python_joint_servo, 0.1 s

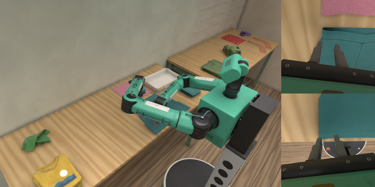R joints 76 -8 -89 96 76 -95 95, 387 195 872, 0 1 -100, 16 -99 -1, 30. L joints 92 26 -104 83 93 -77 47, 659 121 871, 0 -1 -100, -16 -99 1, 30. Torso joints 594. Base. Camera -201 1029 1946, 53 -58 -62, -70 -71 6
right.servo_j([1.318, -0.148, -1.547, 1.677, 1.321, -1.651, 1.654])
right.gripper.move(0.030)
left.servo_j([1.605, 0.462, -1.809, 1.452, 1.629, -1.344, 0.822])
left.gripper.move(0.030)
torso.move(0.594)
base.move(0.000, 0.000, 0.000)

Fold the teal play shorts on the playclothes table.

right.servo_j([1.283, -0.172, -1.571, 1.636, 1.285, -1.638, 1.748])
left.servo_j([1.576, 0.445, -1.819, 1.412, 1.613, -1.331, 0.921])
